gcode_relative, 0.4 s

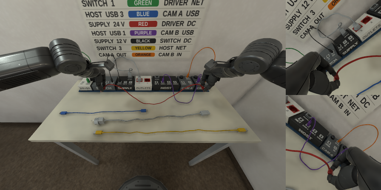R 525 -313 159, 0 -5 -100, 100 0 0, 1, tips 14 36 124, 16 59 125, 7 45 65, -10 42 58, -22 41 52. L 527 191 163, 0 7 -100, -100 1 0, 1, tips 15 -34 124, 16 -57 126, 7 -44 66, -10 -42 59, -21 -40 53. Base. Head 0 35. Camera 164 -11 467, 71 1 -70, 0 -100 -1

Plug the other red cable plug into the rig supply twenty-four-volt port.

T1 G91 G1 X0.2 Y5.6 Z1.7 A-0.3 B0.0 C0.0 S0.0
T2 G91 G1 X0.2 Y5.8 Z-0.7 A-0.3 B0.0 C0.0 S0.3
M100 (base) 1.1 92.8 -0.1
